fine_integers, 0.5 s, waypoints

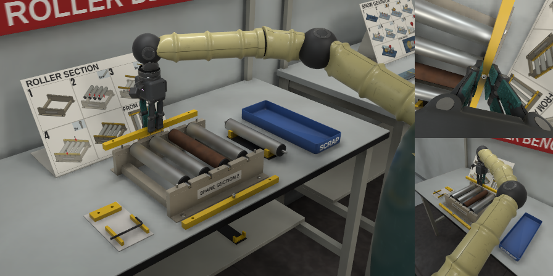R 883 137 132, 0 0 -100, 100 -5 0, 15. Camera -170 945 783, 63 -62 -47, -70 -71 -1
88344,13732,13187,22783,21589,33,1543

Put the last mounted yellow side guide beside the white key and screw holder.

88433,12706,13245,22889,21509,-26,0
